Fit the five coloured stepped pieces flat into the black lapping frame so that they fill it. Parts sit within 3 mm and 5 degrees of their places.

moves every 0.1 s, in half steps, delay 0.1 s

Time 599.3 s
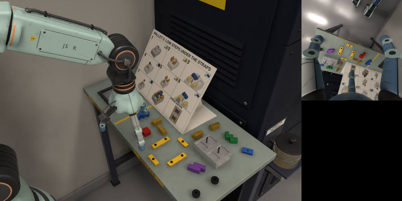C540 R478639386500600500454500589142t500418647i571541647m429541647e407543350

hold
B502502500
B506506500
B512512500
B519519500
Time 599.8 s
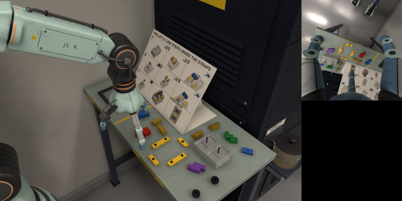C540 R478639387500600501454499589142t500418647i571541647m429541647e408543352

B524525500
B529529500
B532531500
B534533499
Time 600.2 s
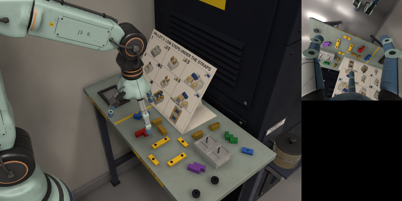C540 R483639403500600501454500589142t500418647i571541647m429541647e412543365

B535535499
B535535500
B533534500
B530530500
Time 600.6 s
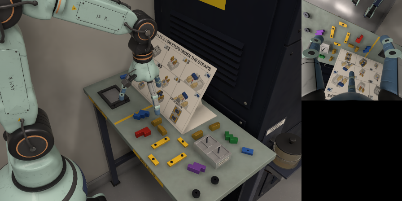C540 R490639423500600500454500589142t500418647i571541647m429541647e418543385

B527527500
B522522500
B516517500
B511511500
